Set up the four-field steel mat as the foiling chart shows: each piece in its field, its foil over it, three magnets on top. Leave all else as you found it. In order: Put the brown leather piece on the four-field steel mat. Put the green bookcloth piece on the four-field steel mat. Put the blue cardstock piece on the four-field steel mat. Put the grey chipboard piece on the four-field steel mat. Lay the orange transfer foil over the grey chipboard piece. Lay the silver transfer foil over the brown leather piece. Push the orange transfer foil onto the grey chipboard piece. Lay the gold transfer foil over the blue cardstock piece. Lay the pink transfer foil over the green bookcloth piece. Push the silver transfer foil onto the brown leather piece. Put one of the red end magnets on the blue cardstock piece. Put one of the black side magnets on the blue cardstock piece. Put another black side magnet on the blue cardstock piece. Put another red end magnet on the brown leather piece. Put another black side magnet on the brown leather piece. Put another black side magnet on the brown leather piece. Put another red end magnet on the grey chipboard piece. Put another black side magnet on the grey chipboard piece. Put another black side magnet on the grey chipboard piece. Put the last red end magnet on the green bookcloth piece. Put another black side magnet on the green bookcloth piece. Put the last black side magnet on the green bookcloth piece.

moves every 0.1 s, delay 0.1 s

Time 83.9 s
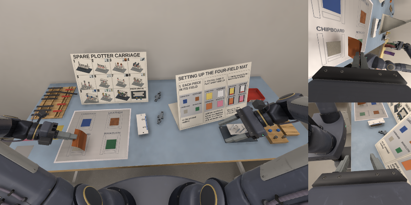C549 R569624315427568496495500600065e579535267 L412642318582557507557418506002e401549277 E497550

L502505500
hold
hold
hold
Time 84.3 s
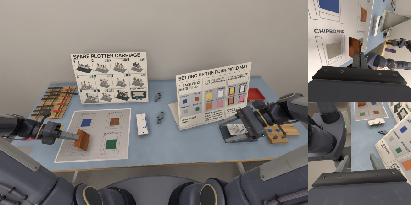C549 R569624315427568496495500600065e579535267 L413644318582557504557418504002e400551279 E497550

hold
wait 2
L495507498
L488514497
L482518497
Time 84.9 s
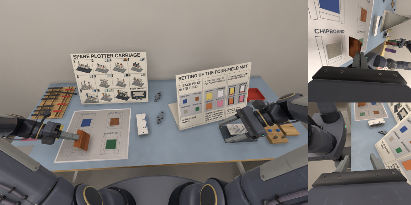C549 R569624315427568496495500600065e579535267 L412646318582557505557418504002e398553281 E497550

L481517497
L481517497
L482517498
L485516498
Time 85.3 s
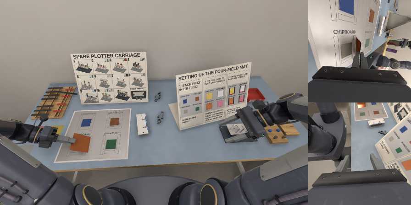C549 R569624315427568496495500600065e579535267 L404653318582557505557418504002e393559284 E497550

L488515498
L492512499
L494509499
L497505499
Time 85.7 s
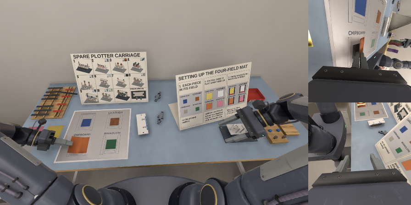C549 R569624315427568496495500600065e579535267 L400659317582557505557418504002e390563286 E497550

hold
L500500499
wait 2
L500499499500501500511
hold
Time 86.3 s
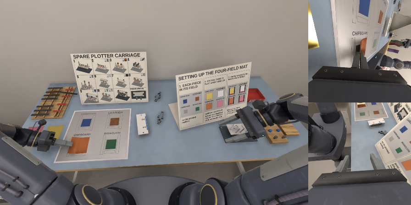C549 R569624315427568496495500600065e579535267 L399660317582557505557418504002e390565287 E497550

hold
hold
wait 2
L499500500500499503500
L498500499500499508500
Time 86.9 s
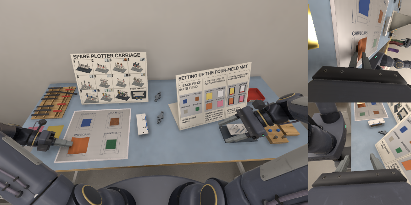C549 R569624315427568496495500600065e579535267 L399660317582557504557418503013e390565287 E497550

L497499499500500512500
L496499499500500513500
L494499499499500513500
L493499499499500514500
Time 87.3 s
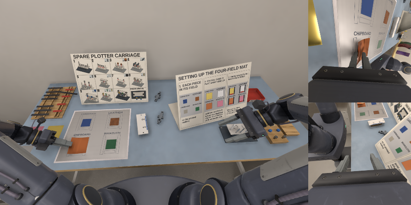C549 R569624315427568496495500600065e579535267 L396661317570572504571430504013e395558285 E497550

L492498499499500514500e516485497
L490496499500500514500
L488488498500500510500
L486476498500499505500
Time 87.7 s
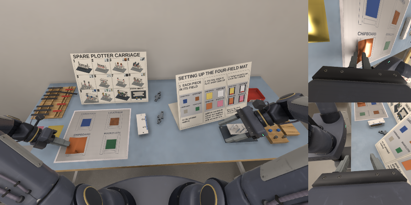C549 R569624315427568496495500600065e579535266 L392658317556583504583444505013e400551282 E497550

L482474498501493500500
L476482497503483497500
L472492496505475495500
L468496495506471495500
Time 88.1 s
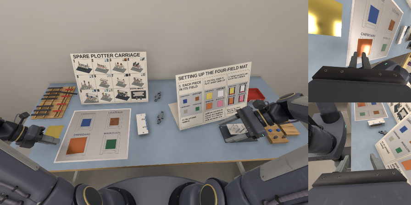C549 R569624315427568496495500600065e579535267 L383651316556581518579442520013e400549277 E497550

L467497496506470495500
L466497495507469494500
L465498495507469494500
L465498495507469495500
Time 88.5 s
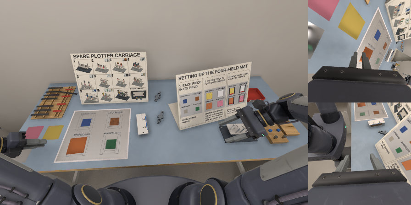C549 R569624315427568496495500600065e579535267 L369650315547574548559433544013e395551272 E497550

L464497495506469495500
L464497494506469495500
L463497493507469494500
L463498492507469494500
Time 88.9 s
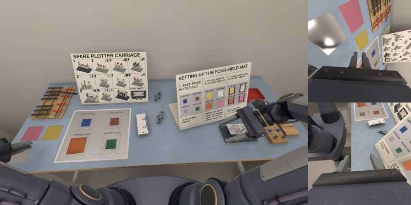C549 R569624315427568496495500600065e579535267 L356649313529567568534426558013e393553269 E497550

L464498492506470495500
L466498493506472496500
L472502494505477497500
L483511496503486498500
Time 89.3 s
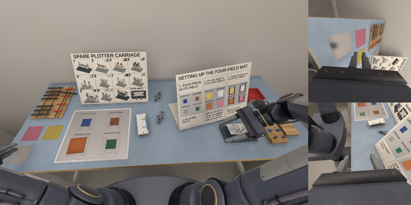C549 R569624315427568496495500600065e579535267 L340649310500558581502419558013e390555266 E497550

L493514498501493499500
L498509499
hold
hold
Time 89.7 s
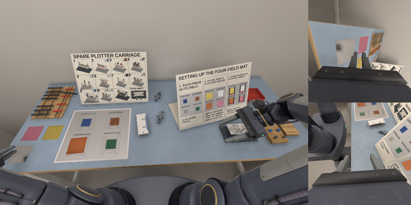C549 R569624315427568496495500600065e579535267 L338653310496558582497418558013e388557266 E497550

L501500499
hold
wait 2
L501505500501500500527
L501511500
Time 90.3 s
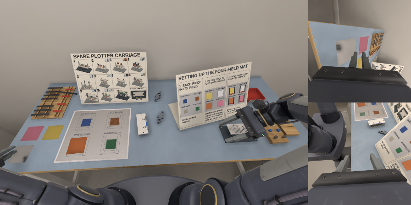C549 R569624315427568496495500600065e579535267 L338653310496558582497418558013e387558266 E497550

L501514500
L501510499
L501506499
hold
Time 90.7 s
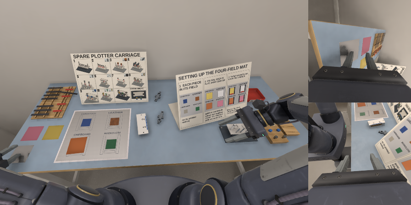C549 R569624315427568496495500600065e579535267 L338658310496557582497418557040e385560267 E497550

hold
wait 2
L501501493
L501501482
L502500471
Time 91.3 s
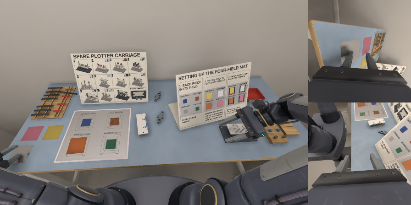C549 R569624315427568496495500600065e579535267 L338658308496557582497418557039e384561266 E497550

L502500467
L502500467
L502500472
L502500479
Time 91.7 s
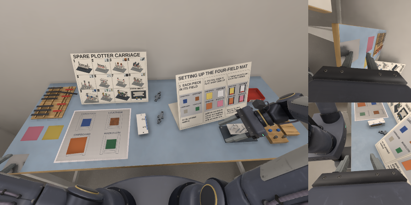C549 R569624315427568496495500600065e579535267 L339658296496557582497418557040e383561262 E497550

L501500488
L501500495
hold
hold
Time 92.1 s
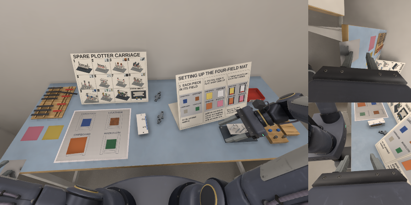C549 R569624315427568496495500600065e579535267 L339658292496557582497418557040e383561261 E497550

hold
L501497493
L501494485499500500500
L502495476
L502501472
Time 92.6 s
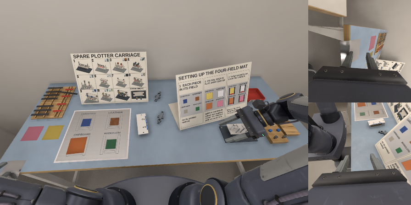C549 R569624315427568496495500600065e579535267 L339657289496557582497418557040e383560260 E497550

L502511475
L501520484
L500522498
L500519509
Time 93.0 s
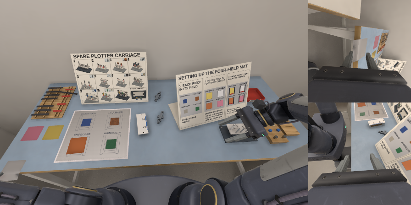C549 R569624316427568496495500600065e579535267 L340663280496558582497418558040e379566257 E497550

L500508516
L500497515
L500487509
L501484503
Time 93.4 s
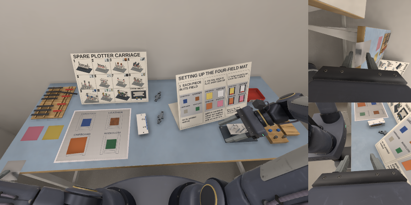C549 R569624315427568496495500600065e579535267 L339665286496558582497418557040e379565259 E497550

L501487500
hold
L500498500
hold
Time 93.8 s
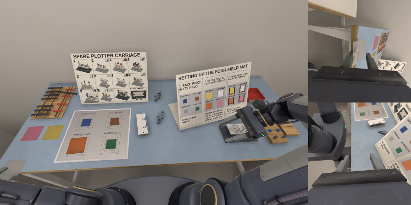C549 R569624315427568496495500600065e579535267 L339661286496558582497418558040e381563259 E497550

hold
hold
L501499499500500500466
hold
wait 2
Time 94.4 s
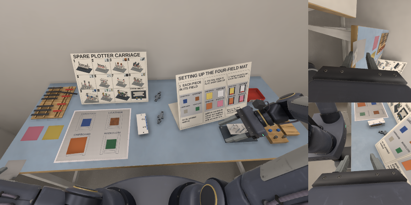C549 R569624315427568496495500600065e579535267 L339661286496558582497418558029e381563259 E497550

hold
hold
hold
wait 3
L500495501
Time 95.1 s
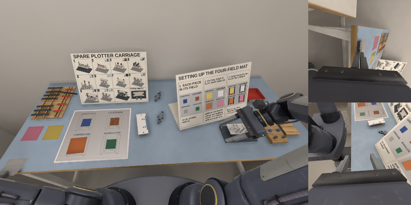C549 R569624315427568496495500600065e579535267 L339661286496558582497418558003e381563259 E497550

L500487503
L500479506
L500474510
L501472513
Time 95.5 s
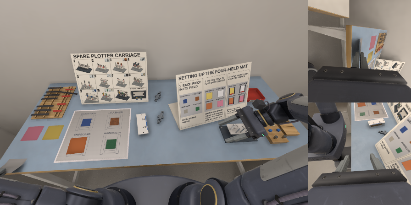C549 R569624316427568496495500600065e579535267 L339654289496558582497418558003e385558259 E497550

L502470516
L509472519500503500500
L522478524500509500500
L536487526500514500500
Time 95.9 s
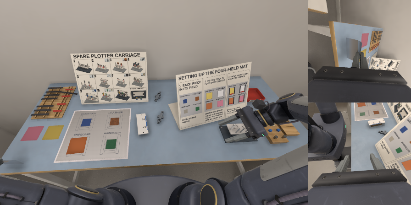C549 R569624316427568496495500600065e579535267 L343643297500558581500419558003e393550260 E497550

L545495527500518500500
L551498528500520500500
L552499528500520499500
L553499528500521499500
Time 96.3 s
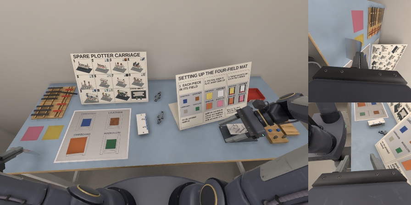C549 R569624315427568496495500600065e579535267 L363642308521558579515419556003e398546261 E497550

L552499527500521500500
L551499526500520500500
L552499526500520500500
L551499526500520499500
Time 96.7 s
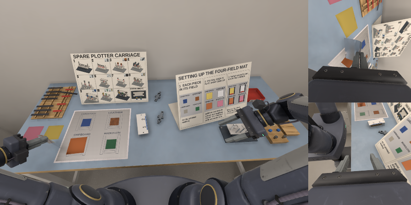C549 R569624315427568496495500600065e579535267 L384642320543558569530419550003e401544263 E497550

L550499526500520499500
L550499525500520500500
L551499525500520500500
L550499524501520500500
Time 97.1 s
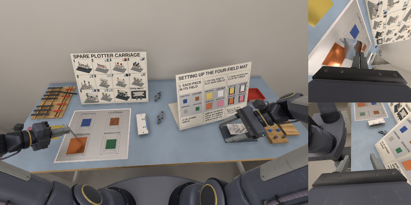C549 R569624315427568496495500600065e579535267 L405642331561558554543419539003e403544268 E497550

L550499525501520499500
L550499525500520499500
L549499525500520500500
L549498524500520500500
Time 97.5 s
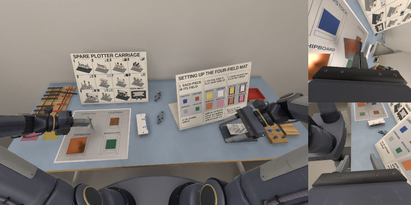C549 R569624315427568496495500600065e579535267 L425642341574558534552418525003e403547277 E497550

L548498524500520500500
L547499523500519500500
L545499522501519500500e512512535
L536502518501515500500
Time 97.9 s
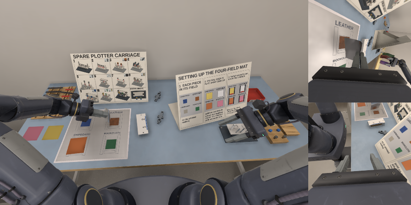C549 R569624315427568496495500600065e579535266 L445642351581558512557418509003e406552290 E497550

L523507511500509500500
L512508505500505499500
L504505501
hold
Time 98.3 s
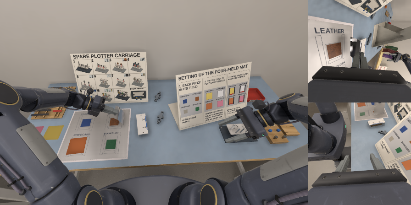C549 R569624315427568496495500600065e579535266 L451644354582557504557418504003e408555296 E497550

L500500499
hold
hold
L494507498
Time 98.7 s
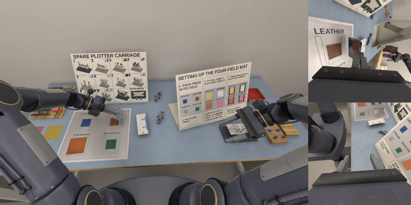C549 R569624315427568496495500600065e579535266 L451645354582557504557418504003e408555297 E497550

L487514498
L481517498
L480516498
L480517497500500501500
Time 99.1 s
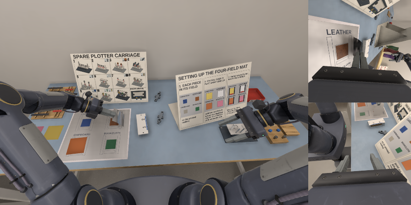C549 R569624315427568496495500600065e579535266 L446650354582557504557418504003e406558298 E497550

L482517498
L484516498
L488514498
L491512499
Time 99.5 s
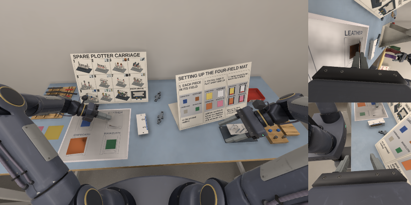C549 R569624315427568496495500600065e579535266 L438658353582557504557418504003e402564301 E497550

L494509499
L496506499
hold
hold
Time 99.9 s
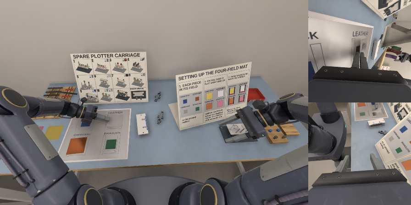C549 R569624315427568496495500600065e579535266 L437661353582558504557418504003e401567302 E497550

L500499499
hold
hold
L500500499501500500513
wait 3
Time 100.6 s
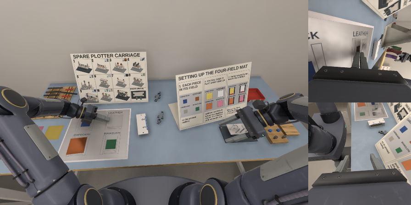C549 R569624315427568496495500600065e579535266 L437661353582558505557418504016e400567302 E497550

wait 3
L500499499
L500499499500500503500
L500500499499500509500
L501500499499500515500
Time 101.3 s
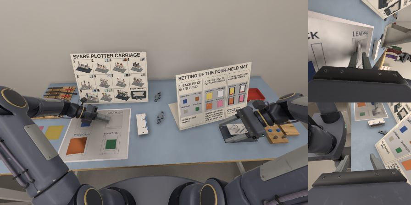C549 R569624315427568496495500600065e579535266 L437661353581559505559419504016e401566302 E497550

L501500499499500519500
L500500500499500521500
L500500500499500521500
L499500499499500519500
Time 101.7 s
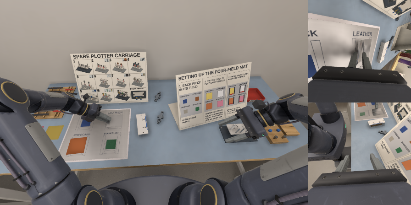C549 R569624315427568496495500600065e579535266 L437661353564577504577436505016e409557300 E497550

L495500499499500515500
L491498499499500512500
L487496498500500509500
L486489497500500505500
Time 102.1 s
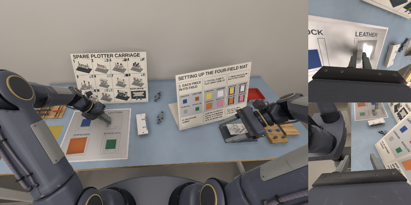C549 R569624315427568496495500600065e579535266 L434661353544590502590456506016e418551298 E497550

L486479497500500499500
L483476491500500495500
L476481481500499493500
L469490469501499492500
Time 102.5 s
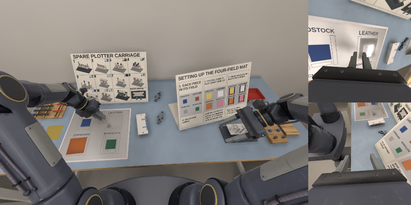C549 R569624315427568496495500600065e579535266 L427653351545589503589455506016e415548292 E497550

L463498460501499492500
L460502454501498491500
L458502452500498491500
L461502454500498492500
